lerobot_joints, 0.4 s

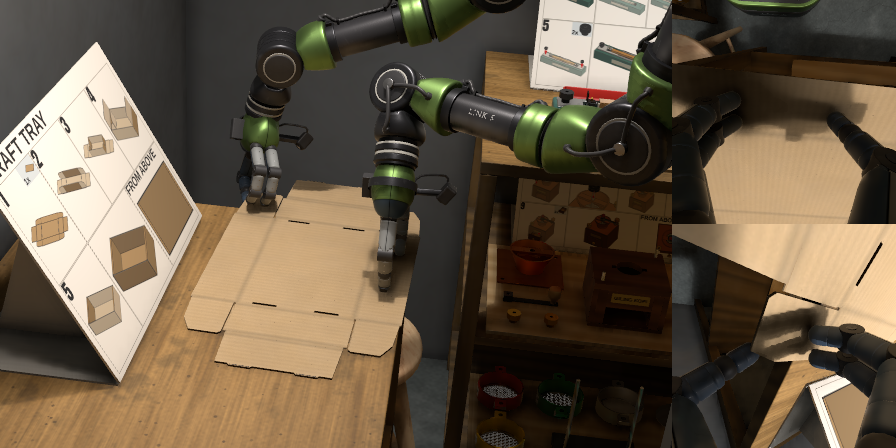R joints -5 32 38 -6 -56 -102, 645 -102 815, -1 56 -83, -41 76 51, 40, tips 0 -29 130, 12 28 131, -12 28 131. L joints -33 5 82 -35 -107 -65, 424 65 839, -2 -1 -100, 5 100 -1, 79, tips 0 49 146, 12 -47 147, -12 -47 146. Torso joints 743. Camera 404 1418 1642, 6 -87 -48, -99 -10 6
{"right_j1.pos": -5.1, "right_j2.pos": 32.1, "right_j3.pos": 38.3, "right_j4.pos": -5.6, "right_j5.pos": -56.1, "right_j6.pos": -101.9, "right_grip.pos": 32, "right_thumb_x.pos": 0.0, "right_thumb_y.pos": -29.3, "right_thumb_z.pos": 129.5, "right_index_x.pos": 11.5, "right_index_y.pos": 27.8, "right_index_z.pos": 130.6, "right_middle_x.pos": -11.5, "right_middle_y.pos": 27.8, "right_middle_z.pos": 130.6, "left_j1.pos": -33.1, "left_j2.pos": 5.1, "left_j3.pos": 82.4, "left_j4.pos": -34.8, "left_j5.pos": -107.4, "left_j6.pos": -65.1, "left_grip.pos": 63, "left_thumb_x.pos": 0.0, "left_thumb_y.pos": 49.3, "left_thumb_z.pos": 145.6, "left_index_x.pos": 11.5, "left_index_y.pos": -46.9, "left_index_z.pos": 146.7, "left_middle_x.pos": -11.5, "left_middle_y.pos": -46.8, "left_middle_z.pos": 146.3, "t1.pos": 743.0}

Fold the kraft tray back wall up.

{"right_j1.pos": -9.5, "right_j2.pos": 30.0, "right_j3.pos": 46.4, "right_j4.pos": -6.5, "right_j5.pos": -61.2, "right_j6.pos": -106.4, "right_grip.pos": 32, "right_thumb_x.pos": 0.0, "right_thumb_y.pos": -29.4, "right_thumb_z.pos": 129.4, "right_index_x.pos": 11.5, "right_index_y.pos": 27.7, "right_index_z.pos": 130.7, "right_middle_x.pos": -11.5, "right_middle_y.pos": 27.7, "right_middle_z.pos": 130.7, "left_j1.pos": -33.1, "left_j2.pos": 5.7, "left_j3.pos": 79.8, "left_j4.pos": -34.6, "left_j5.pos": -106.5, "left_j6.pos": -64.4, "left_grip.pos": 63, "left_thumb_x.pos": 0.0, "left_thumb_y.pos": 47.0, "left_thumb_z.pos": 146.1, "left_index_x.pos": 11.5, "left_index_y.pos": -49.9, "left_index_z.pos": 146.8, "left_middle_x.pos": -11.5, "left_middle_y.pos": -50.0, "left_middle_z.pos": 147.4, "t1.pos": 741.9}
